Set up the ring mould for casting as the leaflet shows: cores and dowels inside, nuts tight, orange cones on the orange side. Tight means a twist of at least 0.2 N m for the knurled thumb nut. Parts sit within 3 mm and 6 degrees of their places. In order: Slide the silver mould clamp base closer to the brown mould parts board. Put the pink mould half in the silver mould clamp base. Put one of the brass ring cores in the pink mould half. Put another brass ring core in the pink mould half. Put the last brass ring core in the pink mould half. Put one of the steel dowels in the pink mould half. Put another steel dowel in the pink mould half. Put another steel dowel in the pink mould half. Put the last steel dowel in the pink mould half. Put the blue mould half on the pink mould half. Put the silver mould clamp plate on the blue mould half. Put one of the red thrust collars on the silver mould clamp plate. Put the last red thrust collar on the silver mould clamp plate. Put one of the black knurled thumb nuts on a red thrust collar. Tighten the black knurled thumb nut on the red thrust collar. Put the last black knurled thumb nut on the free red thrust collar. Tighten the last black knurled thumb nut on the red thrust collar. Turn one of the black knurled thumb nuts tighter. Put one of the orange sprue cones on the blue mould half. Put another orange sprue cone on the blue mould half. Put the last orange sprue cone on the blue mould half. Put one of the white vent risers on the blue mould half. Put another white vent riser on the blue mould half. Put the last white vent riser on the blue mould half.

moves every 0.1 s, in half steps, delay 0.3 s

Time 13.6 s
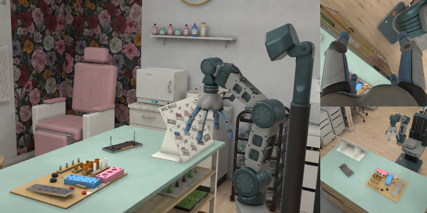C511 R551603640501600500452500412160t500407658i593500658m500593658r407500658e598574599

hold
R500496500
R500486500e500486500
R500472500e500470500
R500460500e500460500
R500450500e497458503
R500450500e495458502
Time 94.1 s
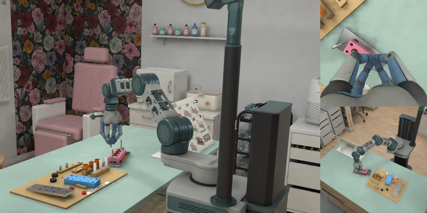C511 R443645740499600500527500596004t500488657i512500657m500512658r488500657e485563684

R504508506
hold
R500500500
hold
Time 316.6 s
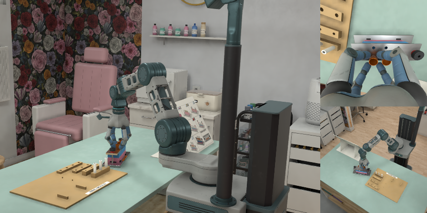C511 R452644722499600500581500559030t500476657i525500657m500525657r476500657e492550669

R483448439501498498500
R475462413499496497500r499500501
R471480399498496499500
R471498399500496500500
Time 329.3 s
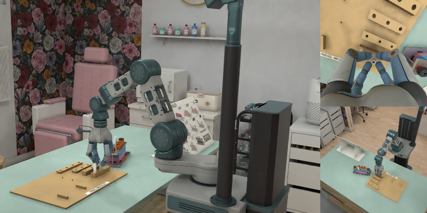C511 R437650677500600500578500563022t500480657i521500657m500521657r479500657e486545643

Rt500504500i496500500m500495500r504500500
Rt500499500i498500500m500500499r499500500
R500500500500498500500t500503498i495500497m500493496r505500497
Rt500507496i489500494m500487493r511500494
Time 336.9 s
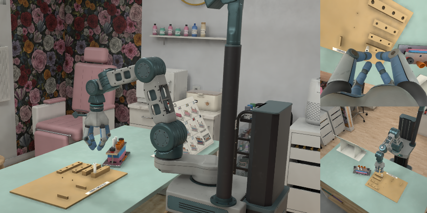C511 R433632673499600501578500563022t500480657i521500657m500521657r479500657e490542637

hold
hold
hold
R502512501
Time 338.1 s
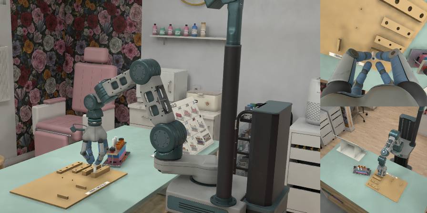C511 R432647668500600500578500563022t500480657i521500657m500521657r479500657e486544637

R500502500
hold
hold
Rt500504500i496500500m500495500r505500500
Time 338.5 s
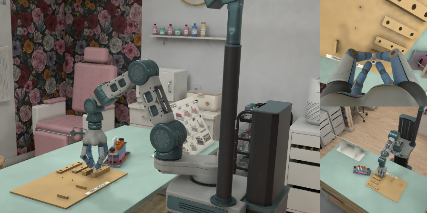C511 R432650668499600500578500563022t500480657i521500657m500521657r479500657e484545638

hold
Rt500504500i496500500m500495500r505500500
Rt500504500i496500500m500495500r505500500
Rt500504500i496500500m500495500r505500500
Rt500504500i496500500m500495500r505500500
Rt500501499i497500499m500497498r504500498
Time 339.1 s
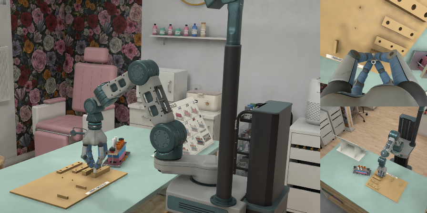C511 R432650668499600500578500563013t500484657i517500657m500516657r484500658e484545638

Rt500505496i492500495m500491494r509500494
Rt500509495i486500492m500485491r514500491
Rt500509495i486500491r515500491
Ri486500492r514500492
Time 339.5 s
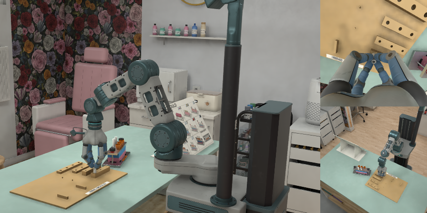C511 R432650668499600500578500563010t500485657i515500658m500514658r487500658e484544638

R500498500t500508496
R500484500
R500468500
R501450503
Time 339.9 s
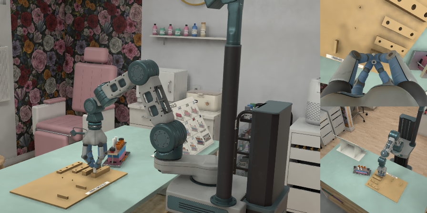C511 R432650668499600500578500563008t500487656i514500656m500513657r487500657e484545638

R500436506
R501422515
R506414525
R510412544
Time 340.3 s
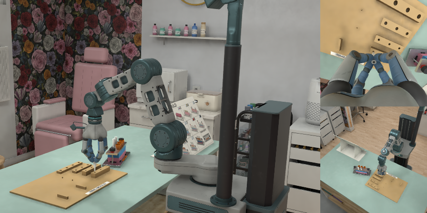C511 R432642669499600500578500563008t500487656i514500656m500513657r487500657e487543637

R515418562499502497500
R518438582
R521460598500502500500
R523486607500504500500
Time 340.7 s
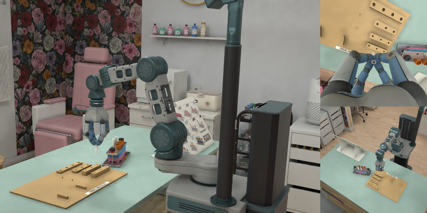C511 R433626674499600501577500563008t500487656i514500656m500513657r488500657e492541637

R522504609
R523524607500504500500
R523536601
R521544587502502501500
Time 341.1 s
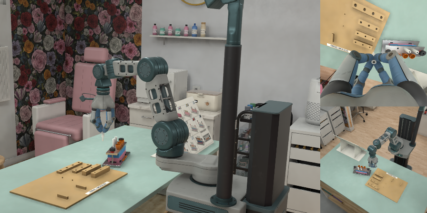C511 R438617696500600500579500561008t500487656i514500656m500513657r488500657e493542647

R516548571
R512546553500502500500
R510540537
R507530523
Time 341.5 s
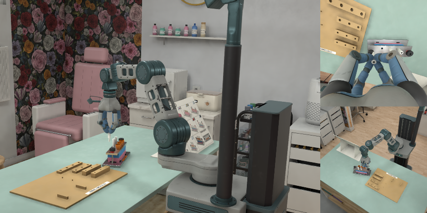C511 R443625716500600500580500560008t500487656i514500656m500513657r488500657e490547662

R502522511502500501500
R499512504
R499504502
R500500500
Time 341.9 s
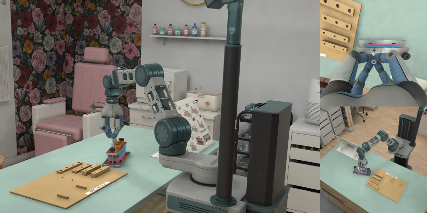C511 R445632723500600499581501559008t500487656i514500656m500513657r488500657e489551669

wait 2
R500502500
R501504498
R501508498
R501510498
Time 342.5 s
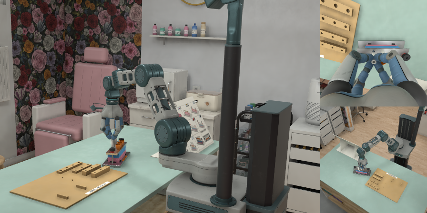C511 R444634723500600500581500559008t500487656i514500656m500513657r488500657e489551669

R500510500
R500510500
R500510500
R500510500
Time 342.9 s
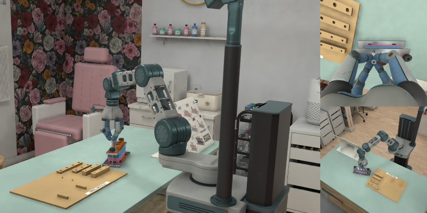C511 R445635723500600500581500559008t500487656i514500656m500513657r488500657e489551669

R500510500
R498510499
R498512499
R498512499
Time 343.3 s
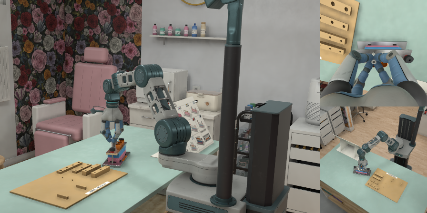C511 R445638723500600500581500559008t500487656i514500656m500513657r488500657e488552670

R500508500
hold
R500500500
hold
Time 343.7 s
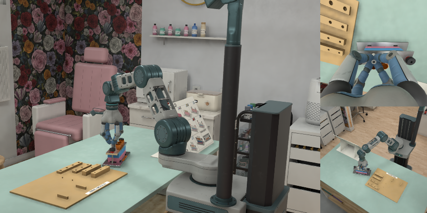C511 R444640723500600500581500559006t500487656i514500656m500512656r488500656e488552670

hold
Rt500504498i493500497m500493497r507500497
Rt500501500i499500500m500501500r499500500
Rt500498500i502500500m500502500r498500500
Rt500496500i504500500m500504500r496500500
Ri504500499
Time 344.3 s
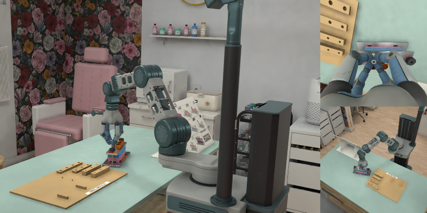C511 R444640723500600500581500559008t500486656i515500657m500513657r488500657e488552670

Rm500504500r496500500
Rt500498500i501500500m500503500r496500500
Rt500498500i501500501m500503500
R500494500r498500500
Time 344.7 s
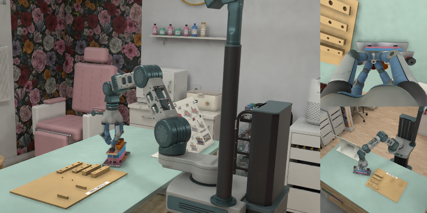C511 R444640723500600500581500559014t500483657i518500657m500516657r485500657e488552670

R500480500
R500466500
R501460498r499500500
R501460498
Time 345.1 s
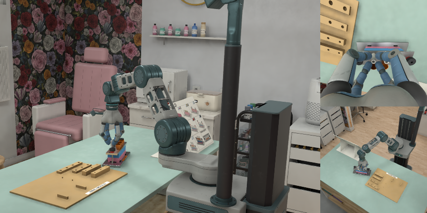C511 R444640723500600500581500559020t500480657i520500657m500520657r481500657e488552670

R502464501
R502476501
hold
R500498500t500499500
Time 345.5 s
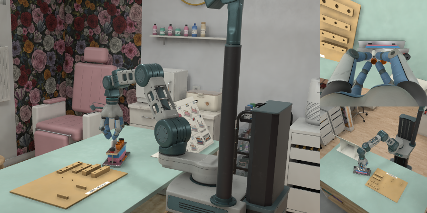C511 R444632723499600500581500559021t500480657i520500657m500520657r480500657e489551669

hold
hold
R513496487t500493500i507500500m500507500r493500500
R526490475t500481500i519500500m500519500r481500500
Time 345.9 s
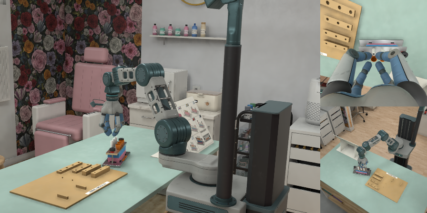C511 R444629723500600500581500559022t500480657i520500657m500520657r479500657e490550668

R538486464t500471500i530500500m500530500r471500500
R544484458t500466500i536500500m500536500r464500500
R553480450t500465500i538500500m500538500r462500500
R562476443t500476500
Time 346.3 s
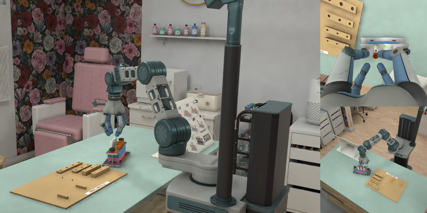C511 R447628721499600500581500559037t500471657i527500658m500527657r472500657e492548666

R568478437i515500499
R571480434m500505499
R569482435
R564484437e539492424
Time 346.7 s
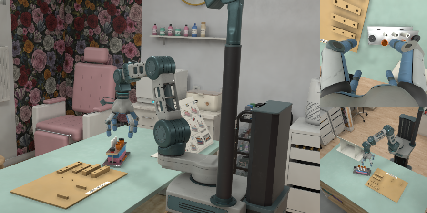C511 R458624710499600501581500559121t500429657i569500658m500569658r431500658e500541654

R553492444499500497500
R543502454
R532510469
R522516480
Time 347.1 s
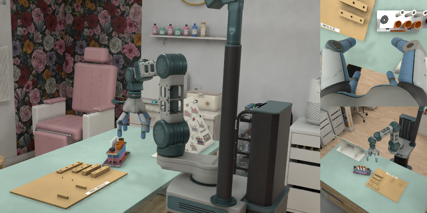C511 R474620695499600501581501559129t500426657i575500658m500574657r425500657e511538637

R510512489
hold
hold
hold
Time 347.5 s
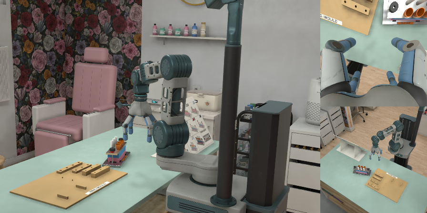C511 R480622688499600501581500559129t500426657i575500658m500574657r425500657e515538628

R500500500
hold
hold
hold
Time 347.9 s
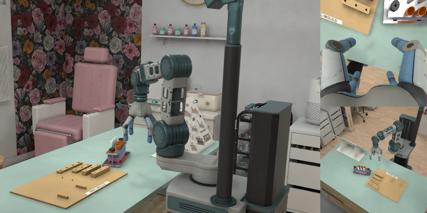C511 R480622688500600500581500559129t500426657i575500658m500574657r425500657e515538628

hold
hold
hold
hold
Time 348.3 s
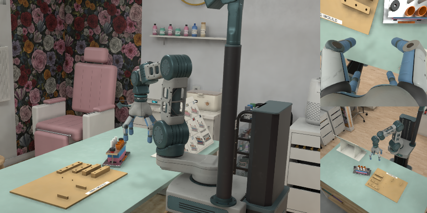C511 R480622688500600500581500559129t500426657i575500658m500574657r425500657e515538628

done
